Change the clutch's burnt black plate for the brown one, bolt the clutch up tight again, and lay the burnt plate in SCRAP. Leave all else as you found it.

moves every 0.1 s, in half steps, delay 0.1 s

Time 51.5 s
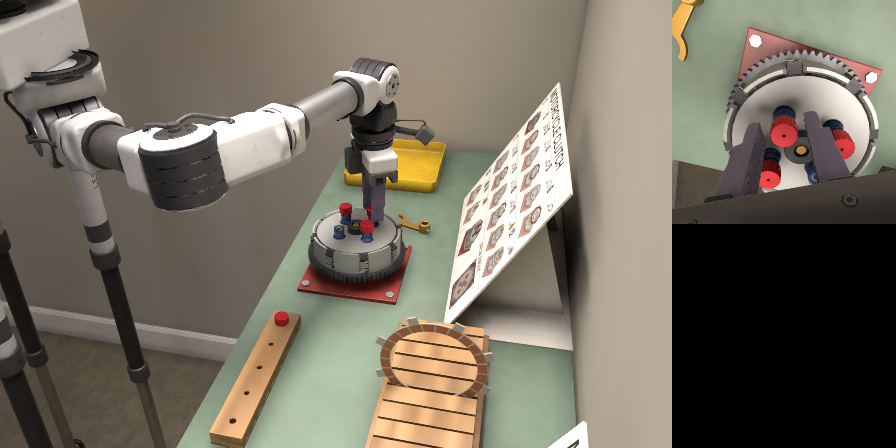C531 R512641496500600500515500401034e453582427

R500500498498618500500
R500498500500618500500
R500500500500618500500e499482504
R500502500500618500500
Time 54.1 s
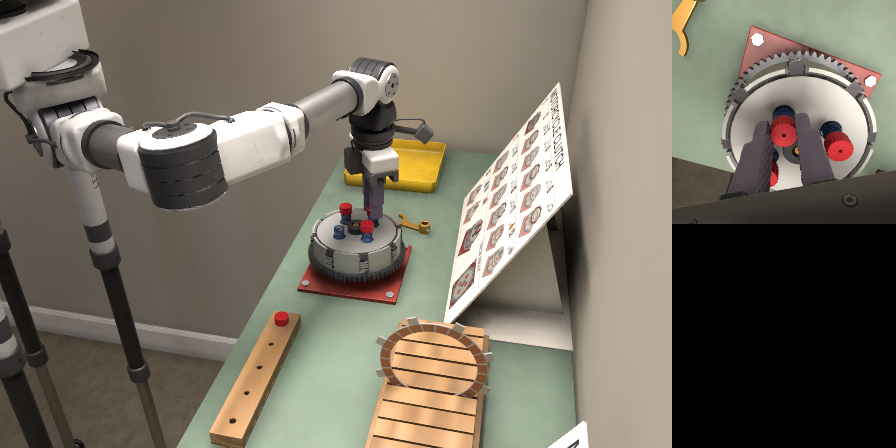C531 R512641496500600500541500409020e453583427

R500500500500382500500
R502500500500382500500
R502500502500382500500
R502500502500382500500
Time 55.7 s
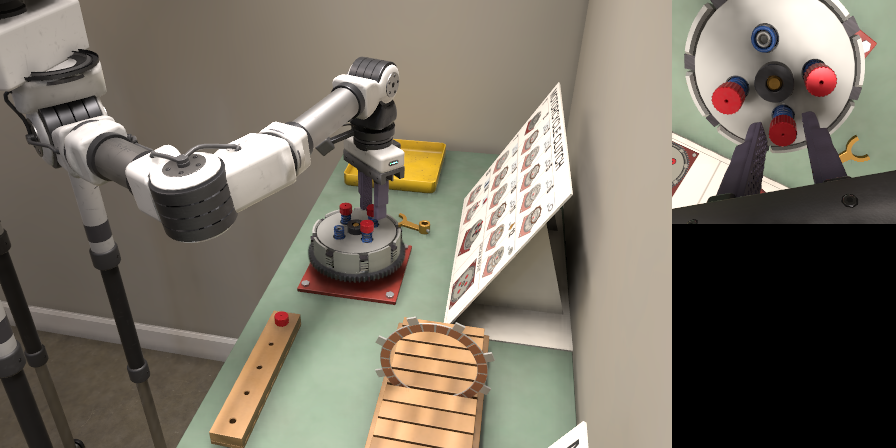C531 R512641496500600500445500583035e454592427

R500500500500550500500
R500500500500594500500
R500500500500614500500e498496498
R500500500500618500500
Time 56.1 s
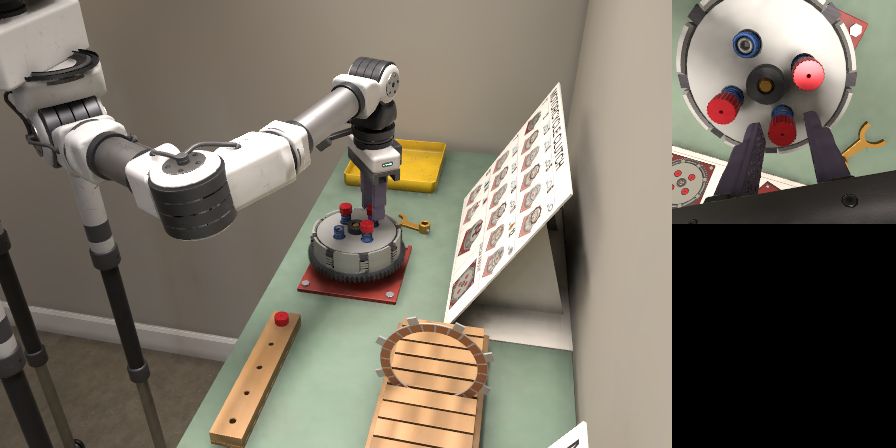C531 R512641496500600500476500597034e454591427

R500500500500618500500
R498500500500618500500
R498500500502618500500
R500500500502618500500e498496498
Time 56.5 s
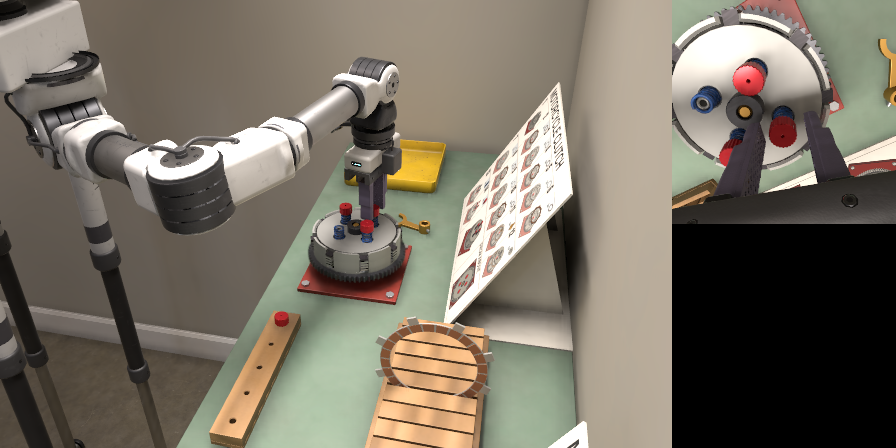C531 R512641496500600500560500580034e454589427

R500500498500618500500
R500500500500618500500
R500500500500618500500
R500500500500618500500
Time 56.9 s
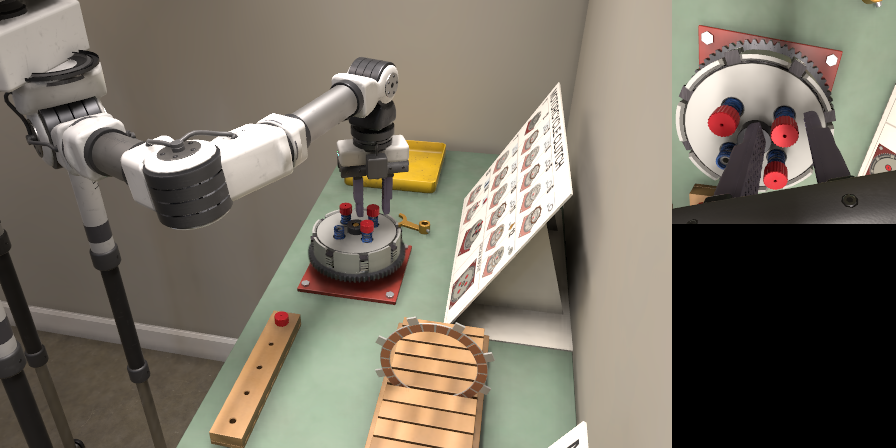C531 R512641496500600500599500514034e453587427

R500500500500618500500
R500500500500618500500e500490502
R500500500500618500500
R500500500500618500500
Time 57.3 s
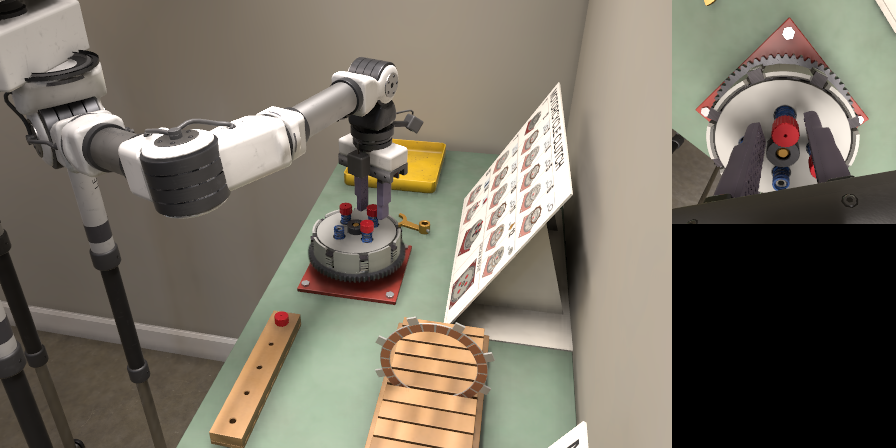C531 R511641496500600500573500432034e453584427

R500498498500618500500
R500500500500616500500
R502500500500616500500
R502500500500618500500
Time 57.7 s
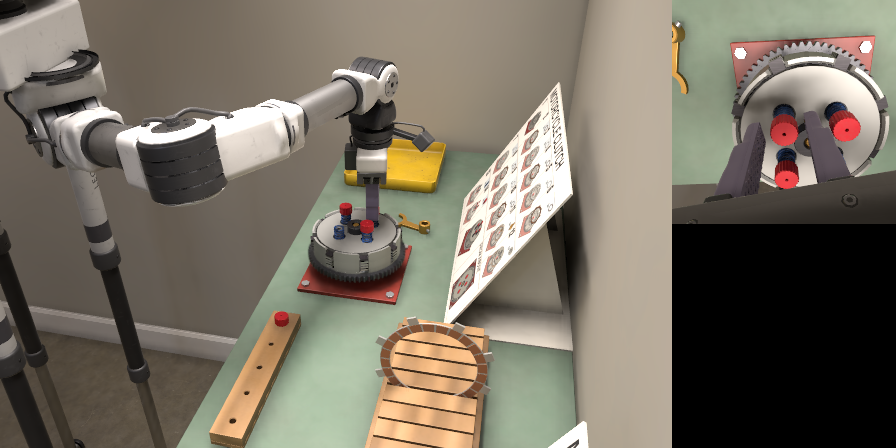C531 R511641496500600500482500402034e453580428

R500500500500618500500e498486502
R500500500500618500500
R500500500500618500500
R500498500500612500466
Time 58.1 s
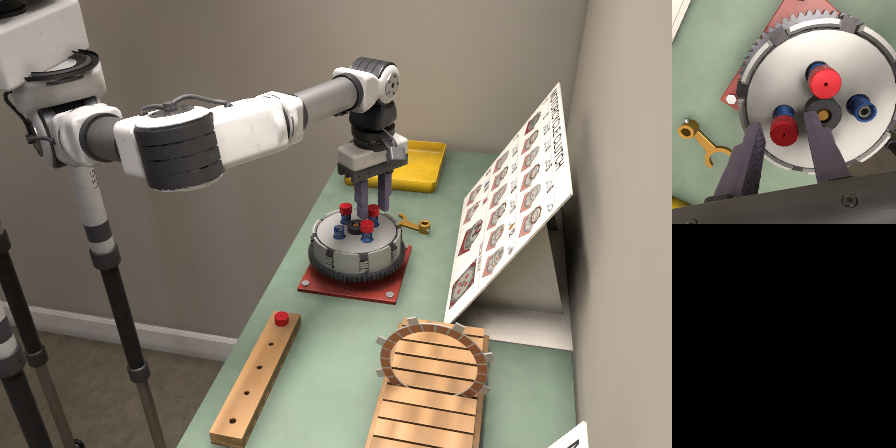C531 R511641496500600500412500453034e452576428

R500500500500582500500
R500500500500548500500
R500500500500522500500
hold
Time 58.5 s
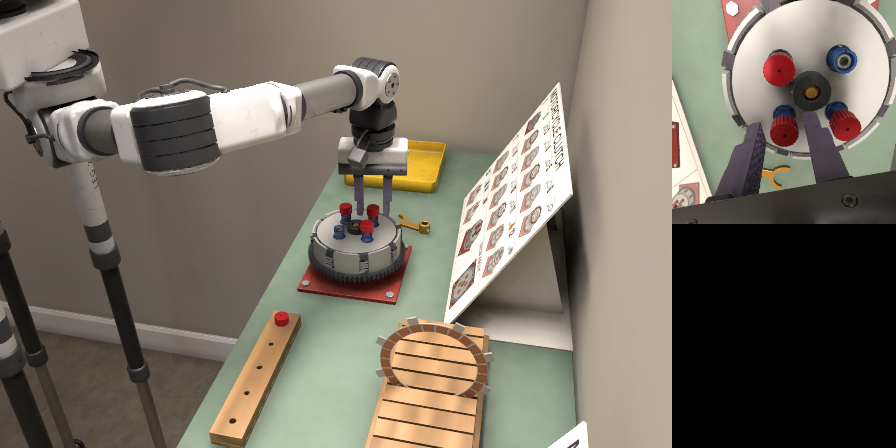C531 R512641496500600500401500513026e452572429

hold
hold
hold
R500500500500450500500
R500500500500400500500
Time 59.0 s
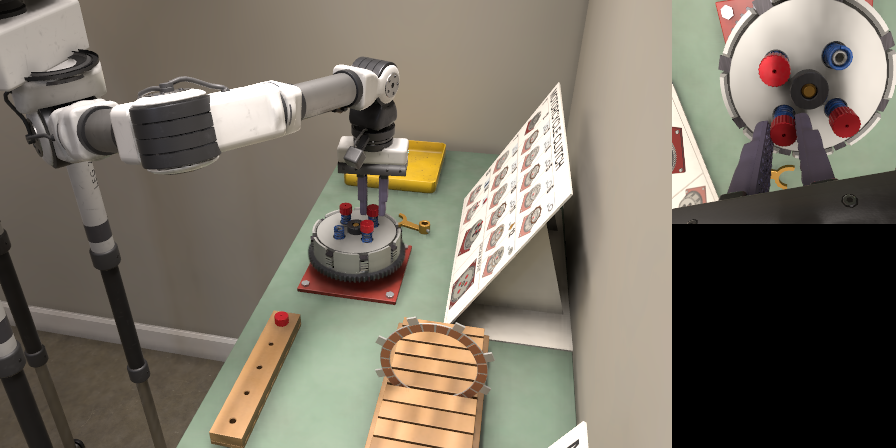C531 R511641496500600500401500511020e452572429

R500500500500384500500
R500500500500382500500
R500500502500382500500e503530493
R500500502500382500500
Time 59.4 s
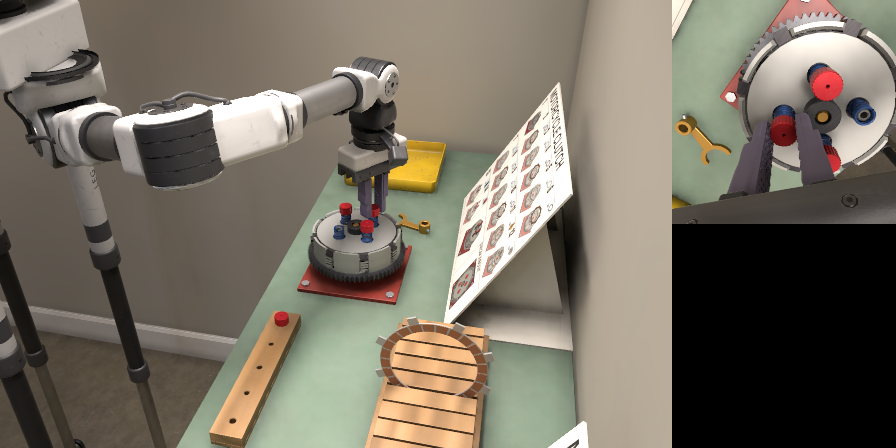C531 R511641496500600500428500431020e452576428

R500500502500382500500
R500500502500382500500
R500500502500382500500
R500500502500382500500
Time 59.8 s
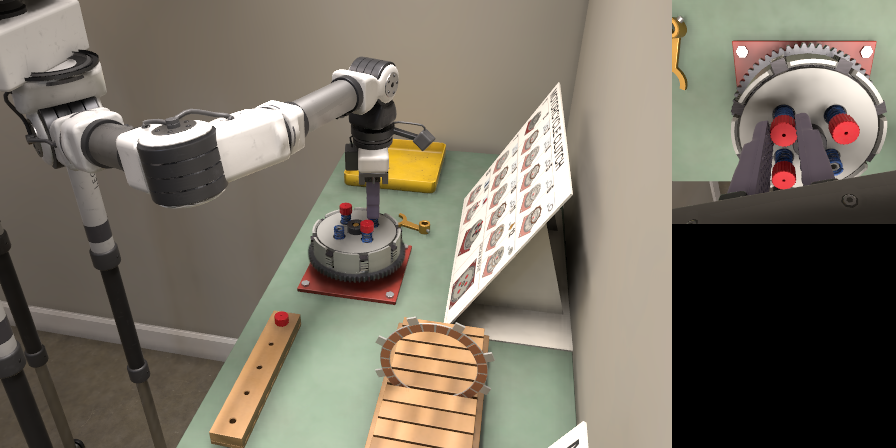C531 R511641496500600500508500400020e453581427

R500500502500382500500
R500500502500382500500
R501500504500382500500
R501500504500382500500
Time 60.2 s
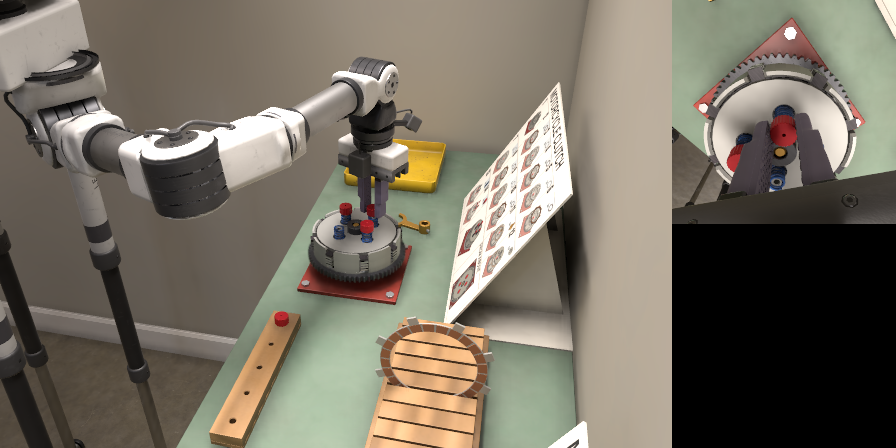C531 R512641496500600500583500444020e453584427

R501500504500382500500
R500500502500382500500e504520501
R500500502500380500500
R501500504500382500500
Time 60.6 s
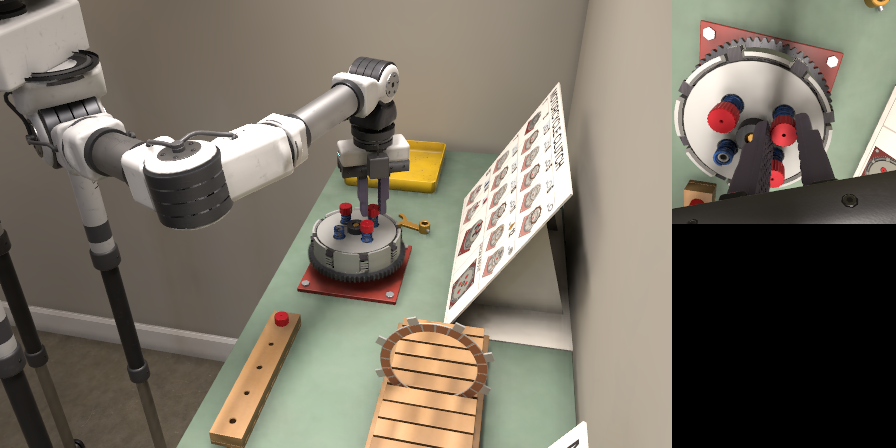C531 R512641496500600500596500529020e453588427

R501500504500382500500
R500500502500382500500
R500500502500382500500
R500500502500382500500
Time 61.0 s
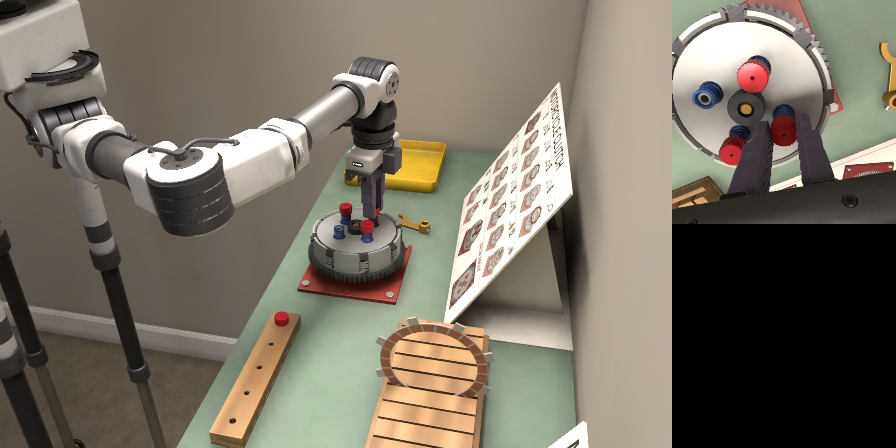C531 R512641496500600500547500588020e454590427

R500500502500382500500
R500500502500388500515
R500500502500416500514
R500500500500452500500
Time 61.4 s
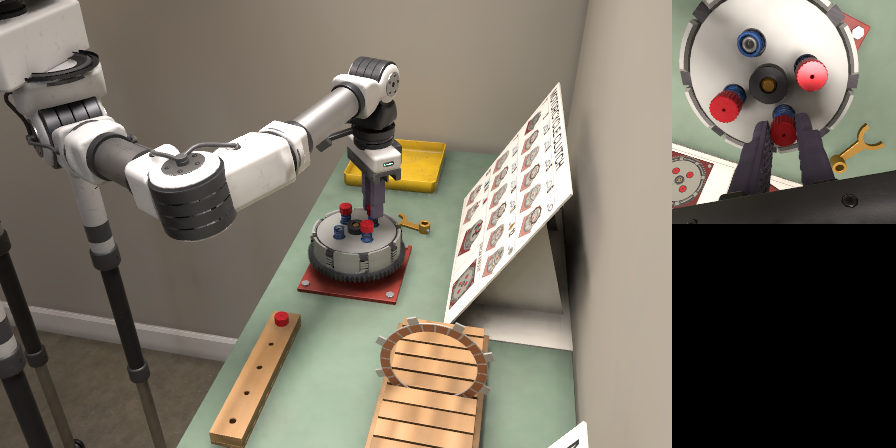C531 R512641496500600500456500590020e454592427

R500500500500478500500
R500500500500502500500
R500500502500550500500e502504502
R500500500500594500500
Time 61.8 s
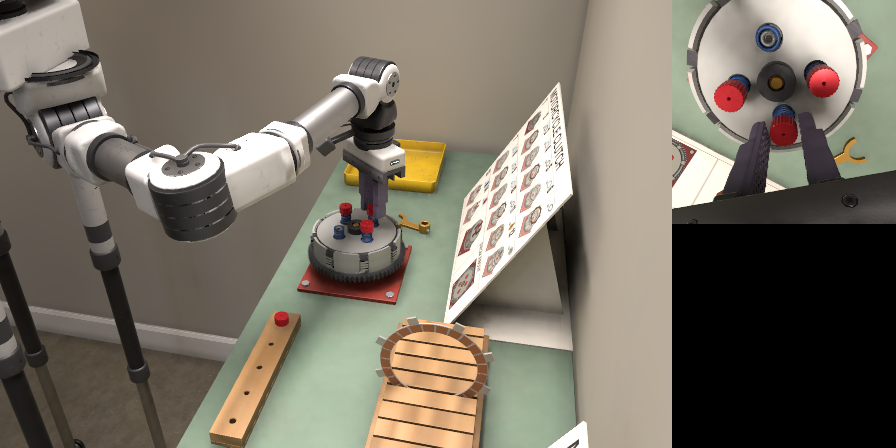C531 R512641496500600500444500583026e454592427

R500500500500614500500
R500500500500618500500
R500500500500618500500
R500500498500618500500
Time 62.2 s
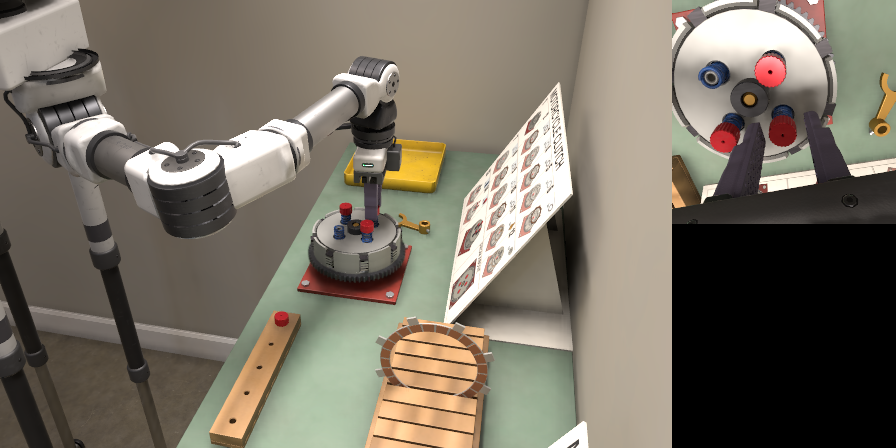C531 R512641496500600500520500598034e454591427

R500500498502618500500
R500500500502618500500
R500500500500618500500e500492502
R500500500500618500500
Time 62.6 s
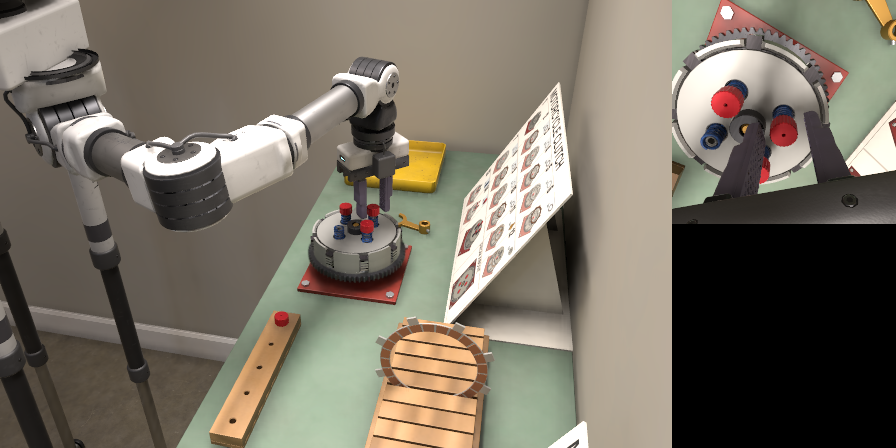C531 R512641496500600500593499536034e453588427

R500502500500618500500
R500502500500618500500
R500500500500618500500
R500498500500618500500
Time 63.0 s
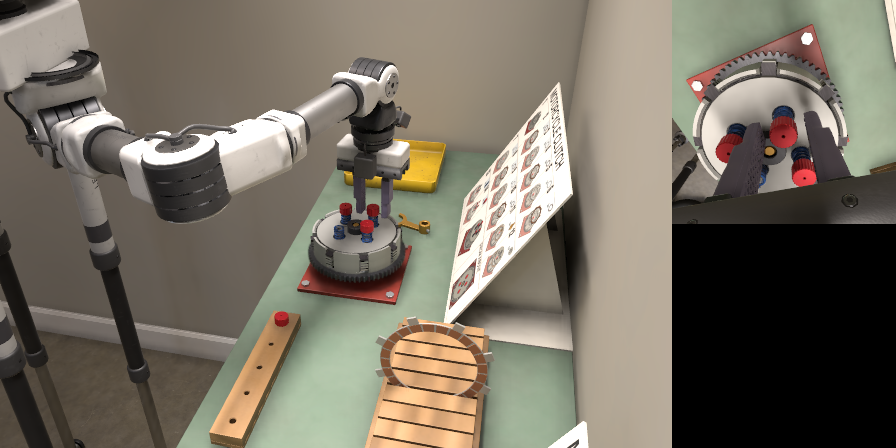C531 R512641496500600500591500459034e453586427

R500498500500618500500e498488500
R500500500500618500500
R500500500500618500500
R500500500500616500500
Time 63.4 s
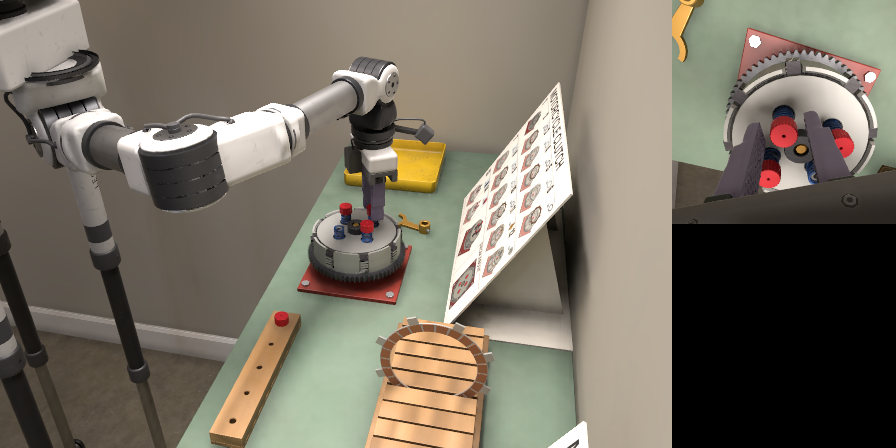C531 R512641496500600500515500401034e453583427

R500500500500616500500
R500500500500618500500e498486502
R500500502500618500500
R500500500500618500500
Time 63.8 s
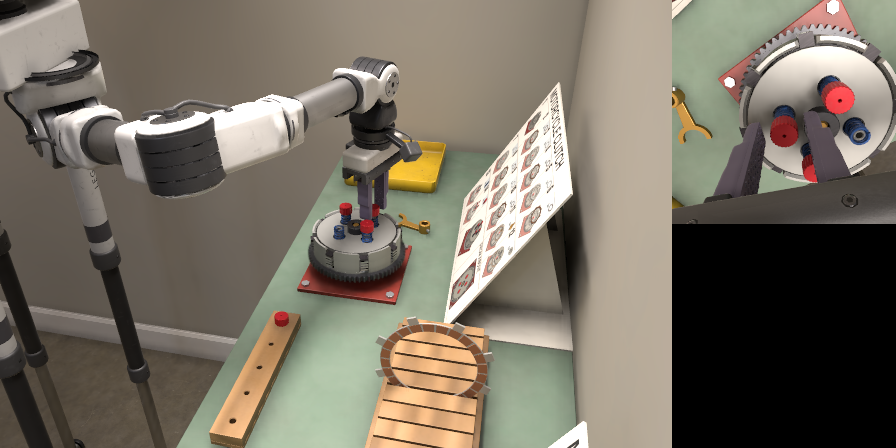C531 R512641496500600500433500426034e452579428

R500500500500618500500
R498498500500612500466
R500498500500582500500
R500500500500548500500
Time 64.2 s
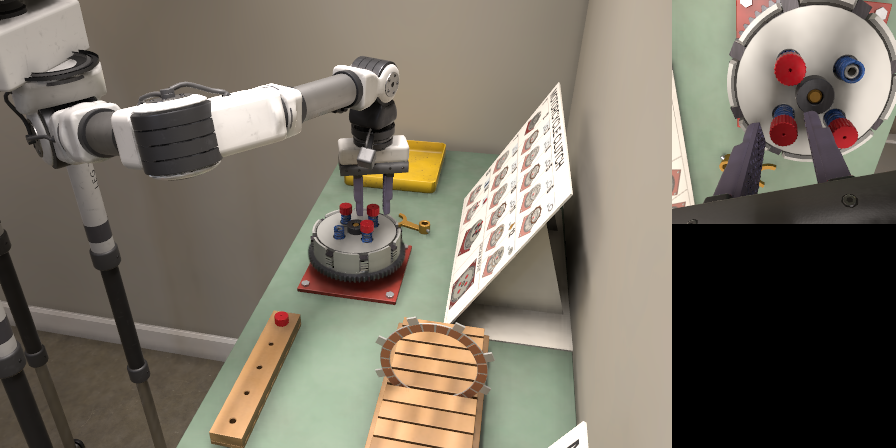C531 R511641496500600500400500501034e452573429

R500500500500522500500
hold
hold
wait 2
R500500500500450500500
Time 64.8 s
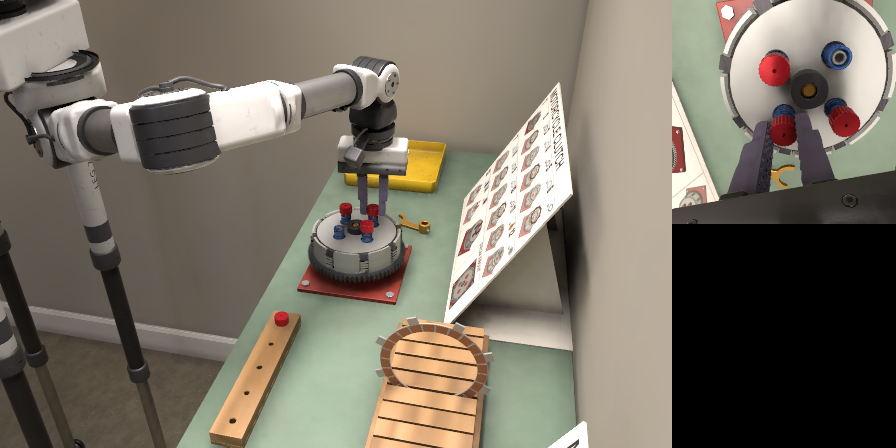C531 R511641496500600500401500516020e451572429

R500500500500400500500e503528491
R500500502500384500500
R500500500500382500500
R500500500500382500500
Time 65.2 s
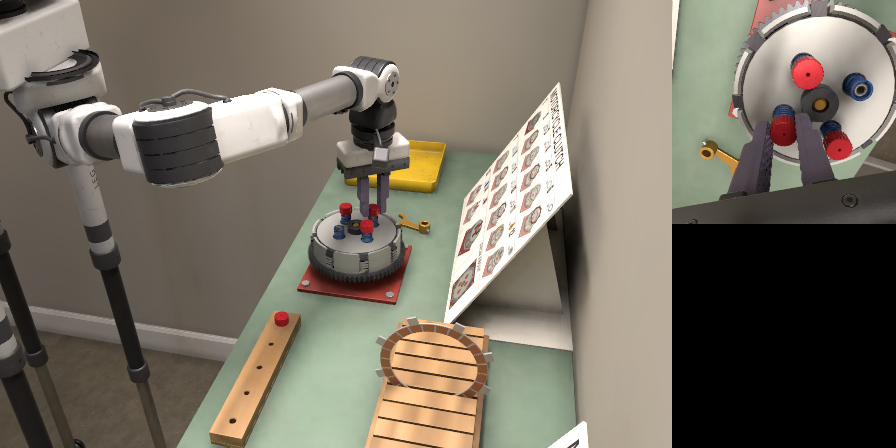C531 R511641496500600500405500469020e452576428

R500500500500382500500
R500500500500382500500
R500498500500382500500
R502498500500382500500
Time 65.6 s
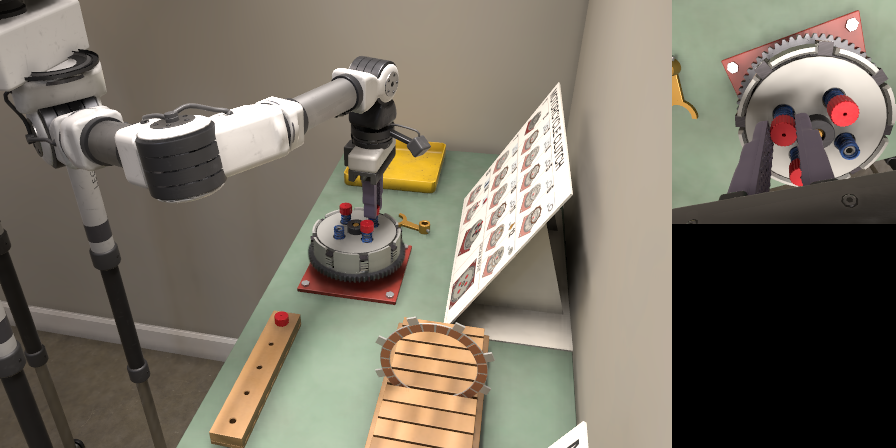C531 R511641496500600500475500403020e452580428

R502498502500382500500
R502498502500382500500e501524496
R500500502500382500500
R500500500500382500500
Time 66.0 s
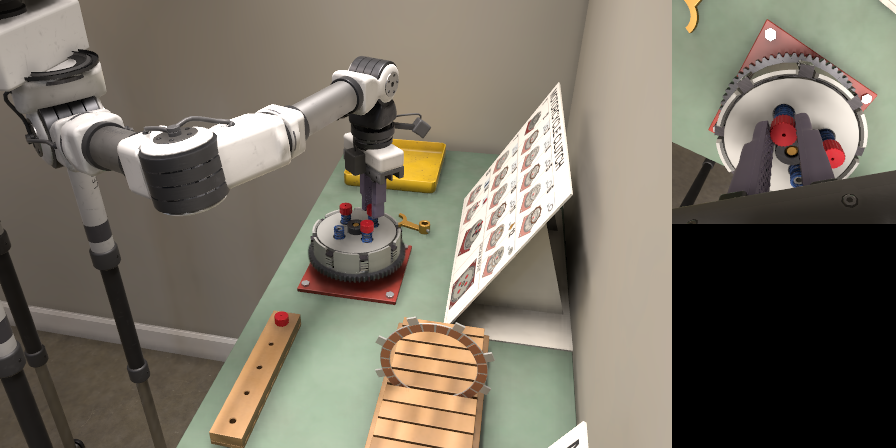C531 R512641496500600500560500420020e453584427

R500500502500382500500
R500500502500382500500
R500500502500382500500
R500500502500382500500
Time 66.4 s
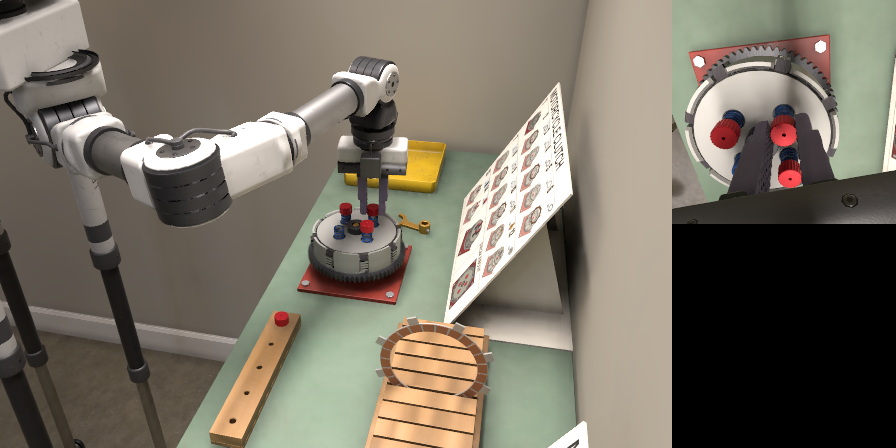C531 R512641496500600500600500497020e453587427

R500500502500382500500
R500502500500382500500
R500502500502382500500
R502500500500382500500e502520500
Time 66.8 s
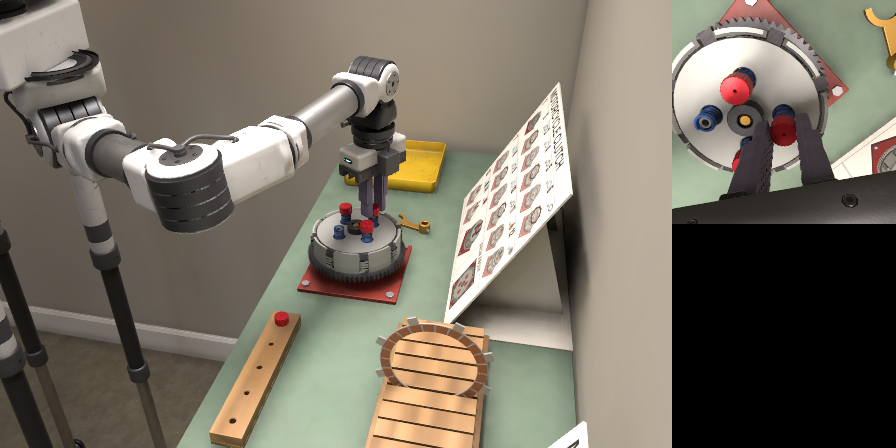C531 R512641496500600500573500568020e454589427

R502500500500382500500
R502502500500382500500
R500502500500388500500
R500500500500418498500
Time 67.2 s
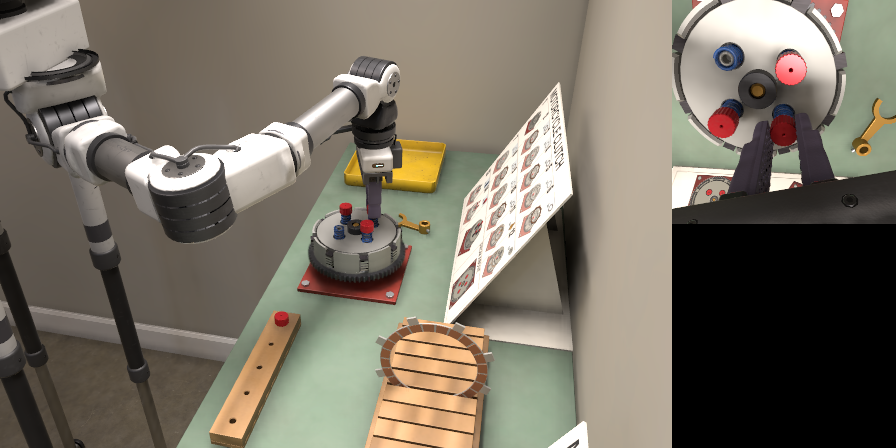C531 R512641496500600501482499598020e454593427

R500500502500452500500
R500496500500480500500
R500490500
R500488500500500500500
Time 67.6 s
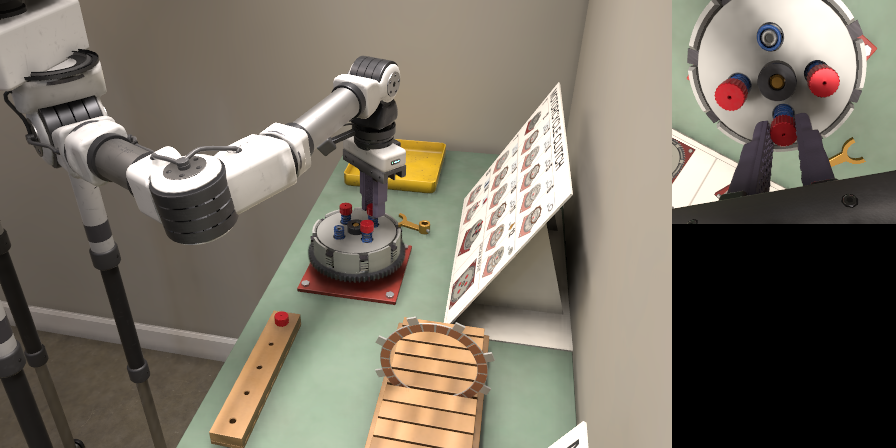C531 R512640496500600501443499582020e454593427

R500490500
hold
R500498500
hold
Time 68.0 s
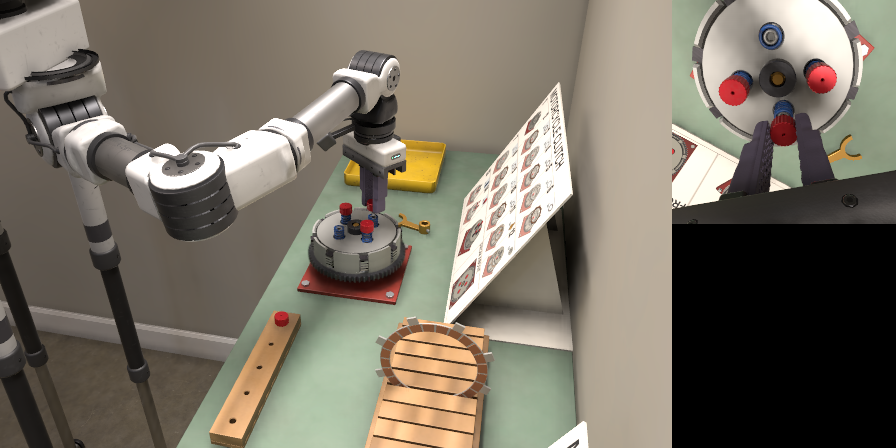C531 R512638496500600501443499582020e454592427

hold
R498476500
R496454499500504500500
R483456480500526500500
R467470459500554500500
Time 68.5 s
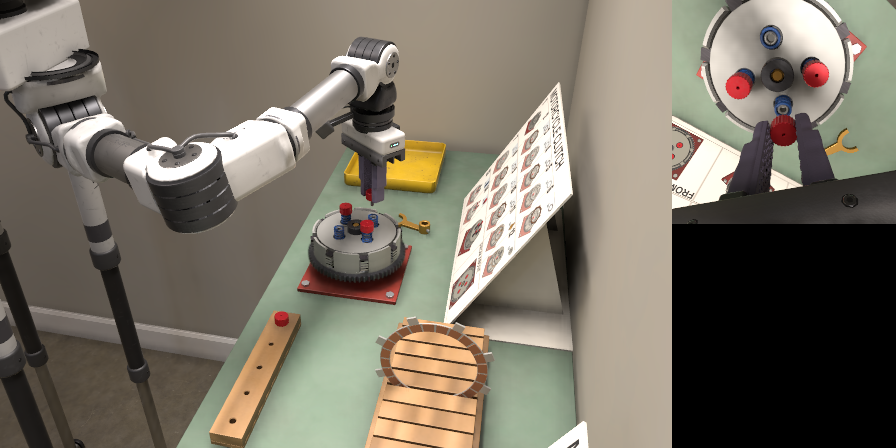C531 R511632496500600501446500584020e454589427

R456486438500580500500
R448498425500598502500
R447502421500608502500
R449502419500610500500
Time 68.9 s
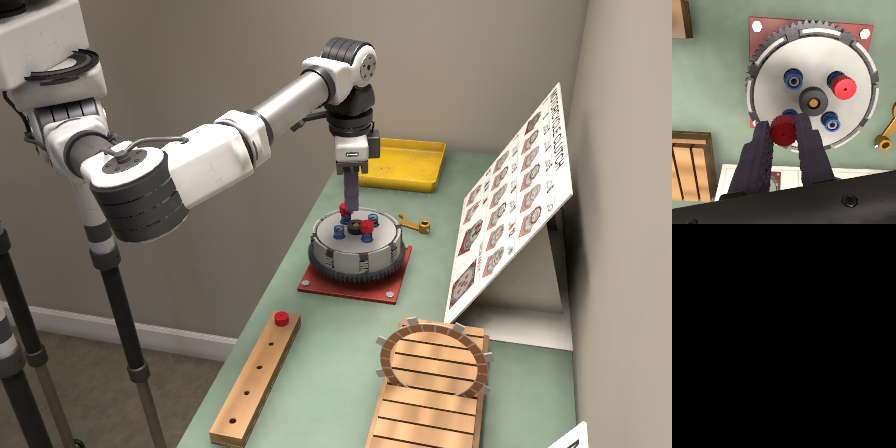C531 R501630481500600501507499600020e442586418

R445502418500610500500
R442502416500610502500
R440504416500610502500
R440506416500610502500
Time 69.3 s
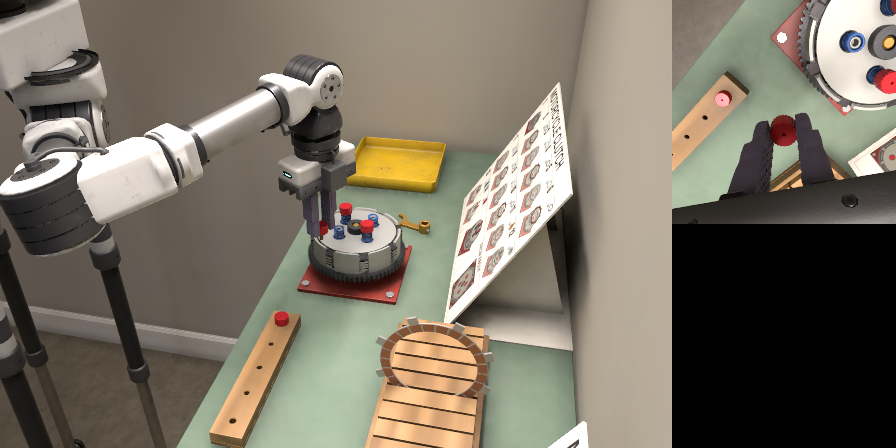C531 R490630466501600500572499569020e421583408

R442504416500610500500e396496482
R445508420500608500500e401496489
R450526429500608502500
R458548442500606502500
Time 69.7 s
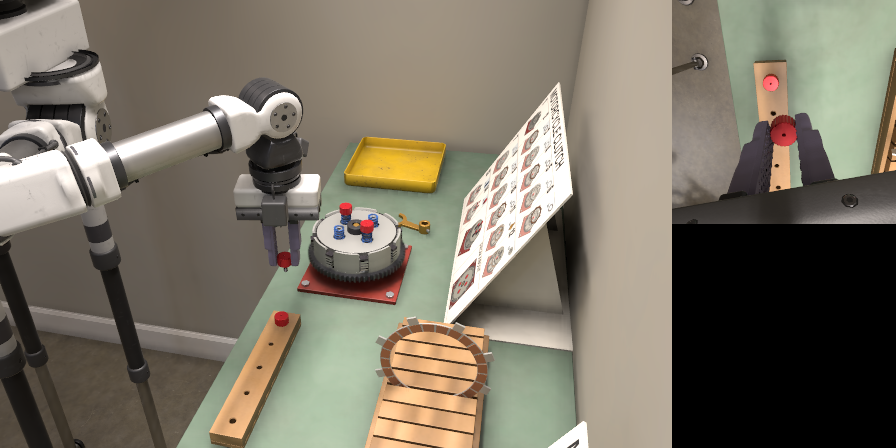C531 R476632445501600501599499483020e398582404

R470564462500594500500
R481570481498576500500
R491562493498552500500
R498546498500532500500
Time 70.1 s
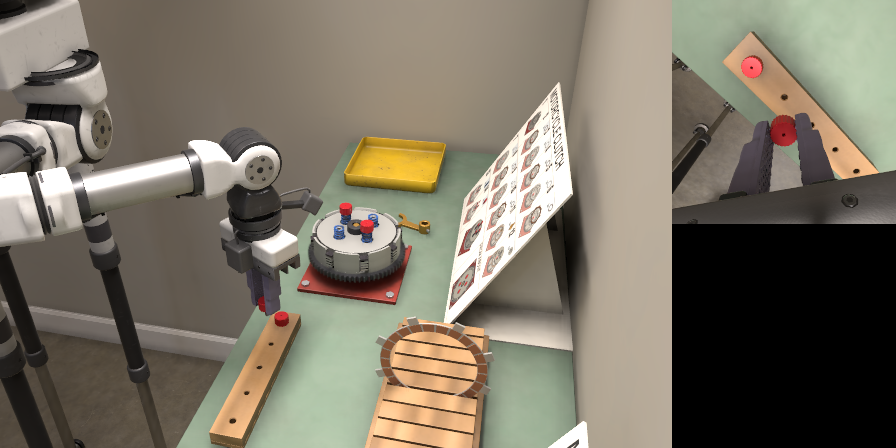C531 R470644438500600500572500430020e387584404

R500526500500516500500
hold
hold
hold
R505518503
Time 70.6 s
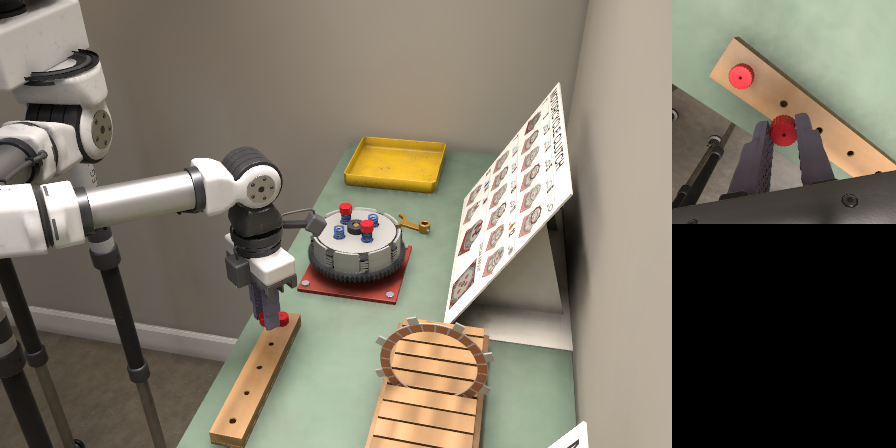C531 R470651438500600500560500420020e387586404

R507538503
R506542501
R502536502500500500514
R500528502
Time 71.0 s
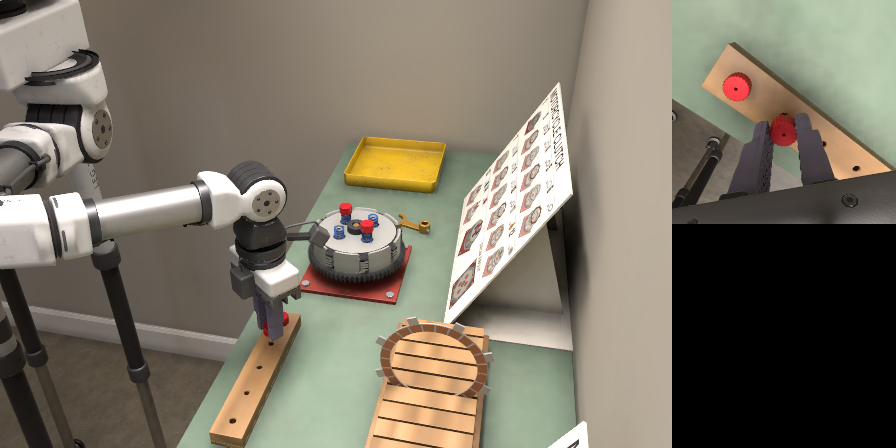C531 R471657438500600500560500420020e388589403

R498524502
R500524502502500500500
hold
hold
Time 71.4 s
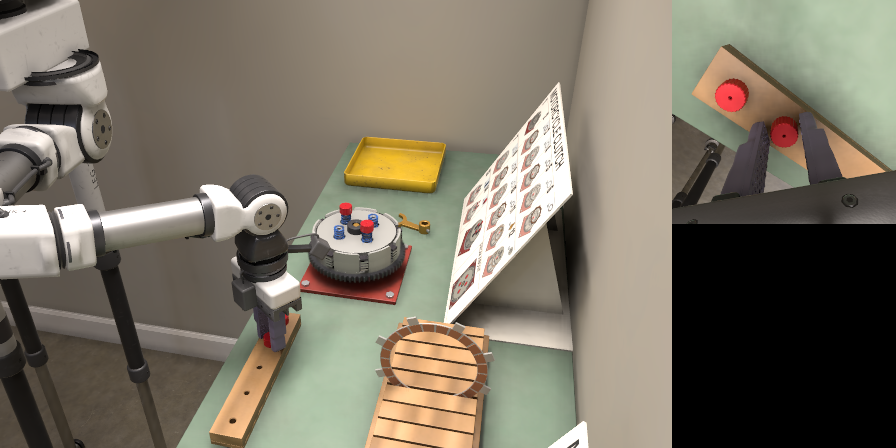C531 R471662439500600500560500420034e389592403

hold
hold
hold
hold
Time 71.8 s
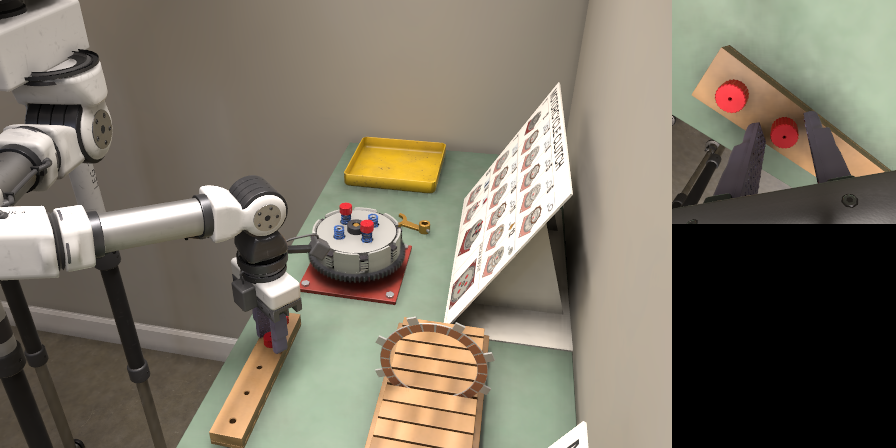C531 R471662439500600500560500420034e388592403

R500478502500502500500
R500452502500510500505
R503432506500532500500
R506422513500556500500e509462505
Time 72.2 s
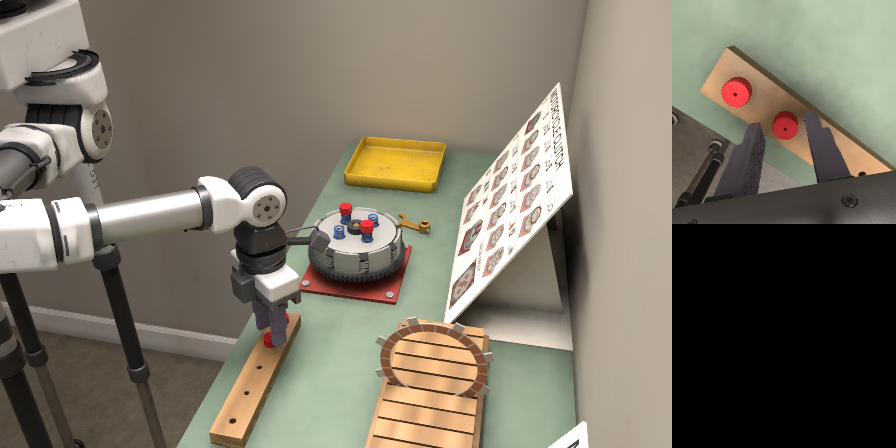C531 R471656439501600500558500418034e388589403

R516414522500576502500
R527412532500592502497
R540428550500602500500
R549452565500606500500
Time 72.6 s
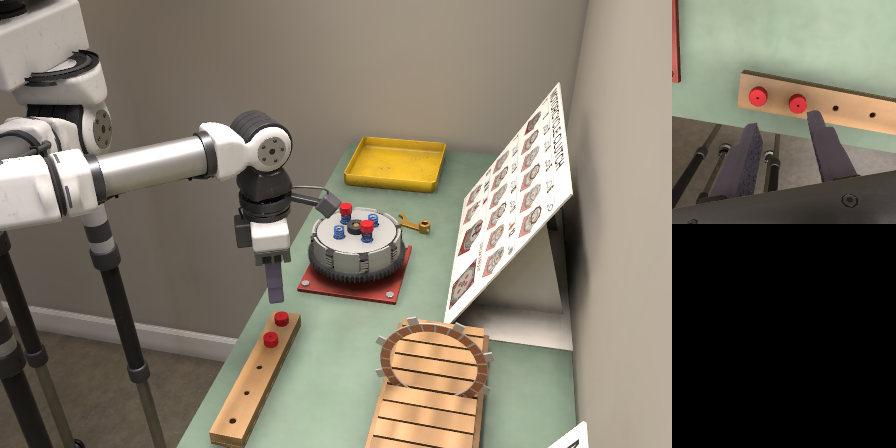C531 R474638444500600500507500400039e393578405

R560476576500602500507
R567490579500598500500e600486521
R569496580500594500500e603500524
R569500578502594500500e599490535
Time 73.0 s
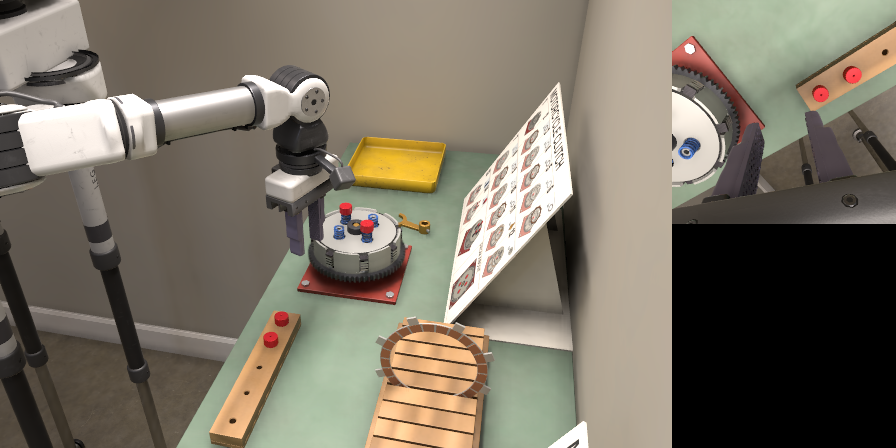C531 R487631459500600499435499424036e412568410

R567498579500594498500e597502537
R565500577500592498500e592502542
R558512572500584500500e578492544
R548522559500572500500
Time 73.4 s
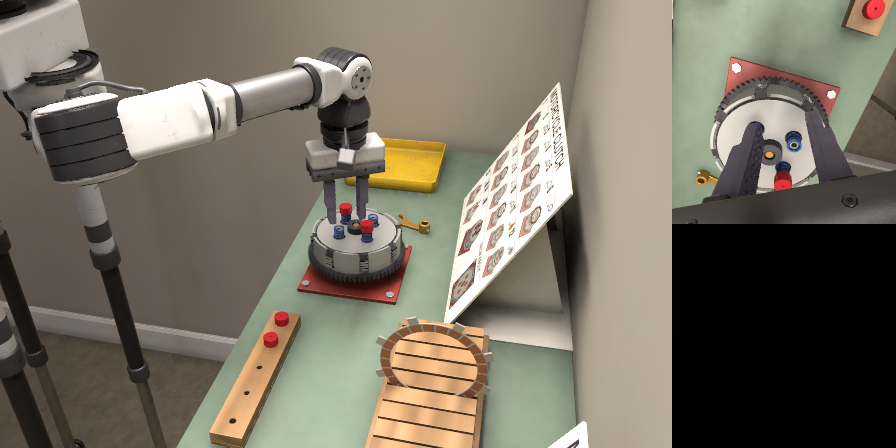C531 R502631477500600500401500484036e433567418

R526532536500550498500
R508538513500528498500
R500536500
R500530500502502500464
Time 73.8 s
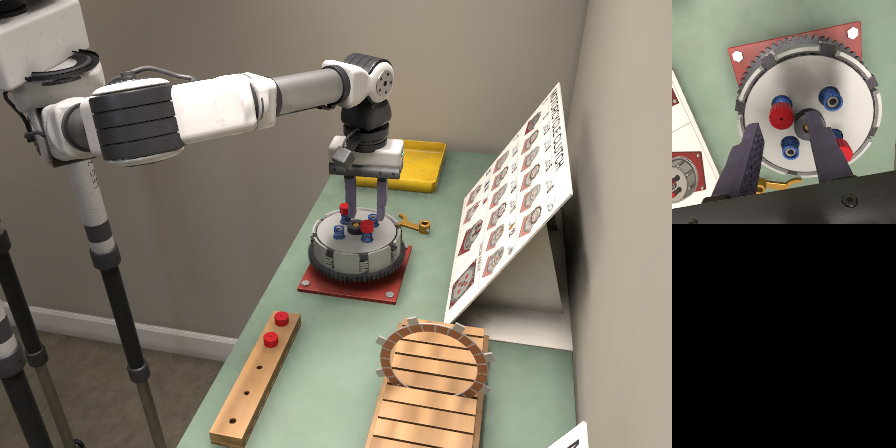C531 R508637485500600499403500523036e443567424

R500518500
R500508498
hold
R500500500
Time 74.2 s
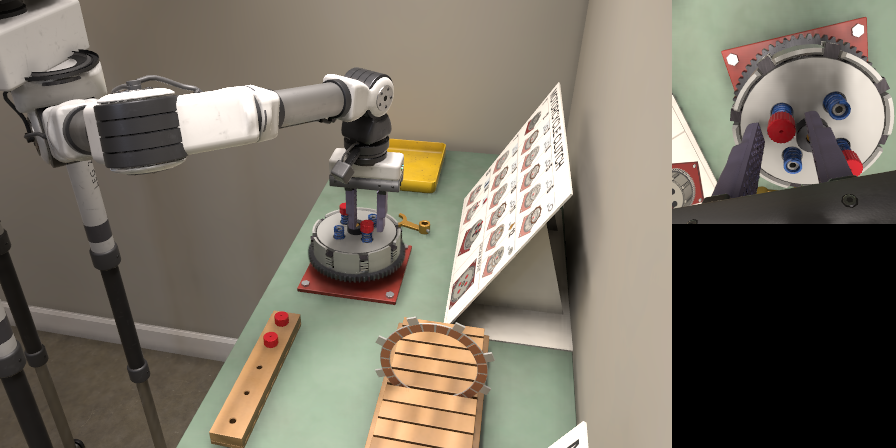C531 R508642485500600500403500524030e443569424

hold
hold
hold
R498500500500450500500
R498500500500400500500
